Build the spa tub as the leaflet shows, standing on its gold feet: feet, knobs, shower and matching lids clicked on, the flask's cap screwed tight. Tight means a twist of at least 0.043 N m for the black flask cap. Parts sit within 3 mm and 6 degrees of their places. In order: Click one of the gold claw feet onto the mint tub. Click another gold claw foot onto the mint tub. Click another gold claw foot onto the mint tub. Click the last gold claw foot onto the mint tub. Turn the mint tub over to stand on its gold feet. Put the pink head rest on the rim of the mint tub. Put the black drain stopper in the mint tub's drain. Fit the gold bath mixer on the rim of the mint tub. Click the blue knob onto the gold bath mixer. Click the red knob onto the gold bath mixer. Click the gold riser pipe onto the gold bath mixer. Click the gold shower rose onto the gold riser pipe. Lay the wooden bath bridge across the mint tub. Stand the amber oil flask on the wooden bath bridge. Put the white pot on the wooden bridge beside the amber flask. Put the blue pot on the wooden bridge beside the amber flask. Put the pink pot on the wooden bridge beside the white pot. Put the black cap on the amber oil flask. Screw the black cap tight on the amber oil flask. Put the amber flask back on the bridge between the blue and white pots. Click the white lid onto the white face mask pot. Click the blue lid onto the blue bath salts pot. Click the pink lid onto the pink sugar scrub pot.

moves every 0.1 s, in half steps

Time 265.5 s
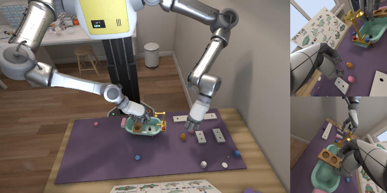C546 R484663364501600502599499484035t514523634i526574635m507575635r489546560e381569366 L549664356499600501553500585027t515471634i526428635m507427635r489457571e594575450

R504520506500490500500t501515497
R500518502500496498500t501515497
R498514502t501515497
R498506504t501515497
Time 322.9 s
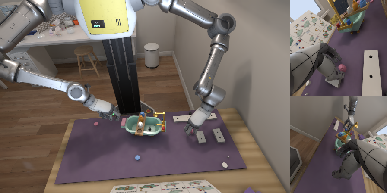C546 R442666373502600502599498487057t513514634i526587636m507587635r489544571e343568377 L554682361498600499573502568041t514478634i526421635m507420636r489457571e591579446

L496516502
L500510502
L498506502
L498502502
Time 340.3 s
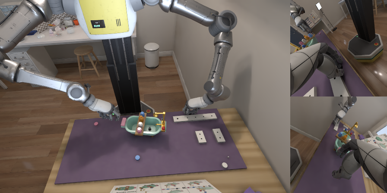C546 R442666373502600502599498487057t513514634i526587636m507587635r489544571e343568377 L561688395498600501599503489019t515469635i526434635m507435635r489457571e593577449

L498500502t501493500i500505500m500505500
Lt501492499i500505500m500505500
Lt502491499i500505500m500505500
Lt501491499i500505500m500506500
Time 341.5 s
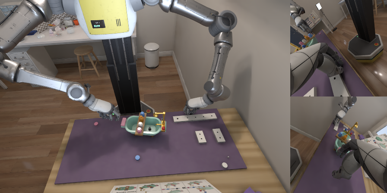C546 R442666373502600502599498487057t513514634i526587636m507587635r489544571e343568377 L560687395497600501599503489007t516463635i526440635m506440636r489456566e593577449

L498482502t501489497r500499497
L498474502t501489497r500499497
L496462500t500489497r500499497
L492448497500498500500t500489497
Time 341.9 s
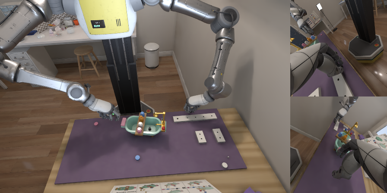C546 R442666373502600502599498487057t513514634i526587636m507587635r489544571e343568377 L560681395497600501599503489007t516463635i526440635m506440635r489455562e595573450

L480434494500496500500t500489497r500499498e514454501
L465426491500496500500t500489497e514448499
L449424486500496500500t500489497m500505498r499499499
L435426479500496502500t500489497r499499499
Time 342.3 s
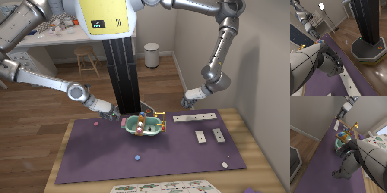C546 R442666373502600502599498487057t513514634i526587636m507587635r489544571e343568377 L552666392498600501600502492007t516463635i526440635m506440636r489454561e598563451

L426432476500494502500t500489497
L418440473t500489497
L414448471500496500500t500489497m500506497
L410456471500494502500t500489497
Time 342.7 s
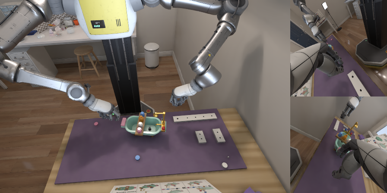C546 R442666373502600502599498487057t513514634i526587636m507587635r489544571e343568377 L534653385498600501600502495007t516463635i526440635m507440636r488454560e597559447

L408462471500494502500t500489497e486512455
L406466472500496502500t500489497
L404470470500496500500t500489497
L402476470500494500500t500489497
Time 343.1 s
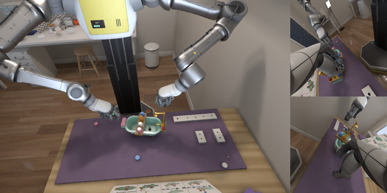C546 R442666373502600502599498487057t513514634i526587636m507587635r489544571e343568377 L517647379498600502600502499007t516463635i526440635m507440636r488454560e594563437

L400480468t499489497
L400488470498496502500t499489497
L404496470498494502500t499489497
L412504475498494500500t499489497
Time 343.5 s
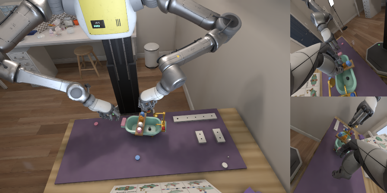C546 R442666373502600502599498487057t513514634i526587636m507587635r489544571e343568377 L493645371497600502600503503007t516464635i526440635m507440635r488454560e586572425

L431512480498494500500t499489497
L457522489t499489497
L480526496t499489497
L494522502t499489497
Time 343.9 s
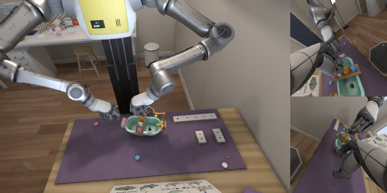C546 R442666373502600502599498487057t513514634i526587636m507587635r489544571e343568377 L485650369498600501600502505007t516464635i526440635m507440635r488454560e579580419

L500514504t499489497
L500508502498498500500t499489497
Lt499489497
Lt499489497
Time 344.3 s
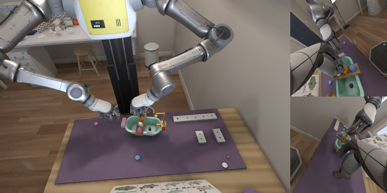C546 R442666373502600502599498487057t513514634i526587636m507587635r489544571e343568377 L485652369497600500600503506007t516464635i526440635m507440635r488454560e579582420

Lt499489497m500505498
Lt499489497
Lt499489497
Lt499489497
Lt499489497
Lt499489497
Lt499489497
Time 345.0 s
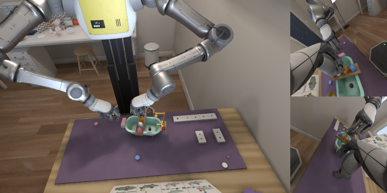C546 R442666373502600502599498487057t513514634i526587636m507587635r489544571e343568377 L485652369497600500600503506007t516463635i526440635m507440636r488454560e579582420

L500502502t498489497
L502508502t498489497
L502510502t498489497
L500506502t498489497
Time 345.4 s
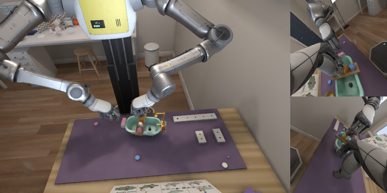C546 R442666373502600502599498487057t513514634i526587636m507587635r489544571e343568377 L486653368497600500600503506007t516463635i526440635m507440636r488454560e579582420

L500502502t498489497
Lt498489497m499506497
Lt498489497
Lt498489497
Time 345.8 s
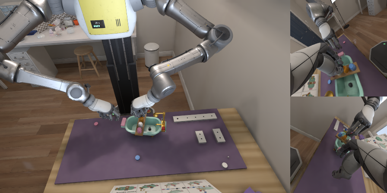C546 R442666373502600502599498487057t513514634i526587636m507587635r489544571e343568377 L486654368497600500600503506007t516463635i526440635m506440636r488454560e579583420

Lt498489497
Lt498489497
Lt498489497
Lt498489497
Lt498489497
Lt498489497
L500502502t498489497
L498502502500500502500t498489497
L496502502t497489497
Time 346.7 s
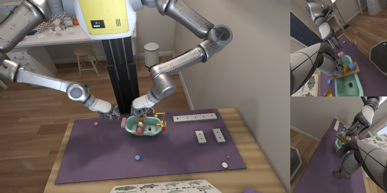C546 R442666373502600502599498487057t513514634i526587636m507587635r489544571e343568377 L486654368497600500600503506007t516463635i526440635m506440635r488454560e579583421

L498500500500500500500t497489497
L502500500t497489497
L502500502t497489497
Lt497489497
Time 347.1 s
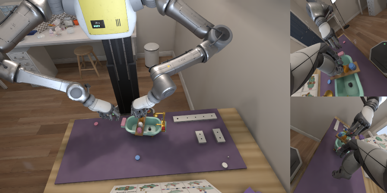C546 R442666373502600502599498487057t513514634i526587636m507587635r489544571e343568377 L486655368497600500600503506007t516463635i526440635m506440635r488454560e579583421

L498498506t497489497
Lt497489497
L498500502t497489496m500505498
L498500498t497489496
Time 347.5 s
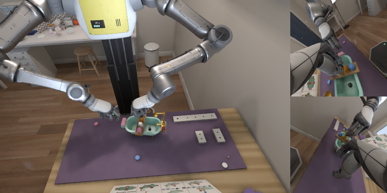C546 R442666373502600502599498487057t513514634i526587636m507587635r489544571e343568377 L486655369497600500600503506007t516463635i526440635m506440636r488454560e579583421

L500500500t497489497
Lt497490497i499506498
Lt497490497
L498498504t497489496
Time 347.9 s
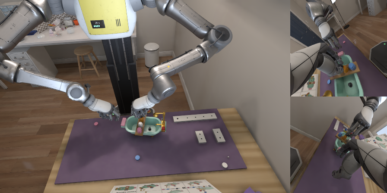C546 R442666373502600502599498487057t513514634i526587636m507587635r489544571e343568377 L486655368497600500600503506007t516463635i526440635m507440636r488454560e579583421

Lt497489496
Lt497489497i498505498
Lt497490497
L500500502t497490497
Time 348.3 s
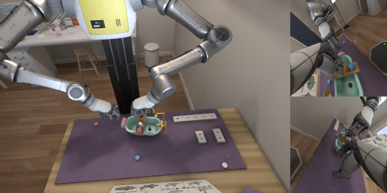C546 R442666373502600502599498487057t513514634i526587636m507587635r489544571e343568377 L486655368497600500600503506007t516464635i526440635m507440636r488454560e579583421

L500500500t497489497
L500500502t497489497
L500500504t497489497
L500502504t497489497
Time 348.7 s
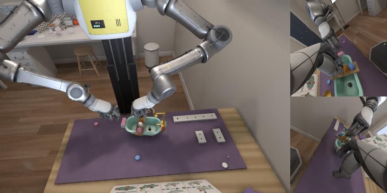C546 R442666373502600502599498487057t513514634i526587636m507587635r489544571e343568377 L486655368497600501600503506007t516464635i526440635m507440636r488454560e579583421

L498502502t497489497
Lt497489497
L498500502t497489496
Lt497489496
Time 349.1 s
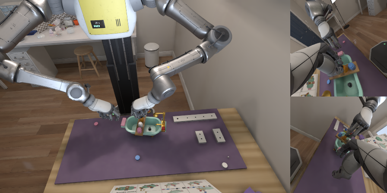C546 R442666373502600502599498487057t513514634i526587636m507587635r489544571e343568377 L486656368497600500600503506007t516464635i525440635m507440636r488454560e578584421

Lt497489496
Lt497489497
Lt497489497
Lt497489497
L498500502t497489497
L500502502t497489497
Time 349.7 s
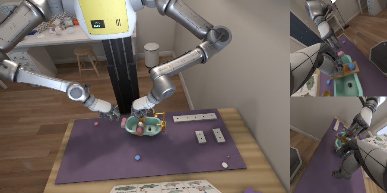C546 R442666373502600502599498487057t513514634i526587636m507587635r489544571e343568377 L486656368497600500600503506007t516463634i525440635m506441636r488454560e578584421

L500502502t497489497
Lt497489497
Lt497489497
Lt497489497
Lt497489497
L498498502t497489497
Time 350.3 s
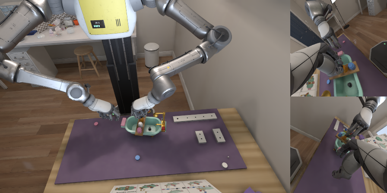C546 R442666373502600502599498487057t513514634i526587636m507587635r489544571e343568377 L486656368497600500600503506007t516463635i525441635m506441635r488454560e578584421

L498494502t497489497
L500490502t497489497
L500486502t497489497
L500486502t497489497
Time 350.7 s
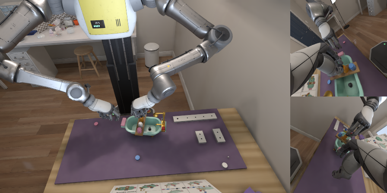C546 R442666373502600502599498487057t513514634i526587636m507587635r489544571e343568377 L486654368497600500600503506007t516463635i525440635m506441636r488454560e579583421

L500490502t497489497
L500494502t497489497
L500494502t497489497
Lt497489497
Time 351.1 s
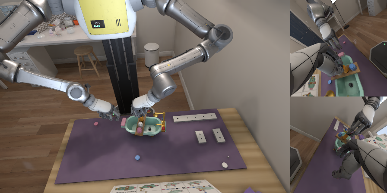C546 R442666373502600502599498487057t513514634i526587636m507587635r489544571e343568377 L486653368497600500600503506007t516463635i525440635m506441636r488454560e579582421

Lt497489496
Lt497489496
Lt497489497
Lt497489497
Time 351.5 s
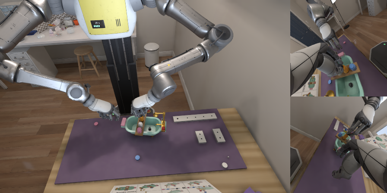C546 R442666373502600502599498487057t513514634i526587636m507587635r489544571e343568377 L486653368497600500600503506007t516463635i525440635m506441636r488454560e579582421

Lt497489497
Lt497489497
Lt497489497
Lt497489497
R498498502500502500500t501504500i500496500m500497500 Lt497489497
R498496502502504496500t501505500i500495500m500495500 Lt497489497
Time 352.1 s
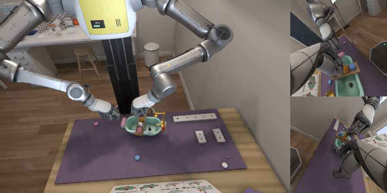C546 R442666373502600502599498486053t513516634i526585636m507586635r489544571e343568378 L486653368497600500600503506007t516463635i525440635m507441636r488454560e579582421

R496494500507508493500t501505500i500495500m500495500 Lt497489496
R494492498509510489500t500502500i500499500m500499500 Lt497489496
R490490497513514485500t500506499i500497499m500497499r500500499 Lt497489497
R486490495518518481500t500501500i500499500m500499500r500500501 Lt497489497
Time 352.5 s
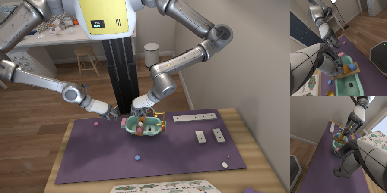C546 R441665373512599510597491476044t514521633i526581635m506582635r489544570e338570381 L486653368497600500600503506007t516463635i525440635m506441636r488454560e579582421

R483494493520520479500t500503500i500497500m500497500r500499500 Lt497489497
R481496490520522478500t500498501i500500501m500500501r500500501 Lt497489497
R479496490520522476500 Lt497489497
R475500490520522476500i500501500 Lt497489497
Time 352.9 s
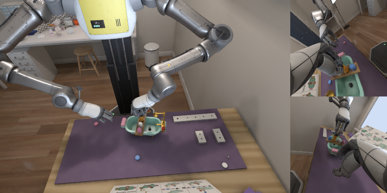C546 R438663371531593521589480459044t514520634i526581636m506581636r489544571e329575389 L486653368497600500600503506007t516463635i525440635m506441636r488454560e579582421

R475502490520522476500 Lt497489497
R475502488522522476500 Lt497489497
R477502488522522476500 L500494502t497489496m500505497
R477504488520524476500 L500486502t497489496
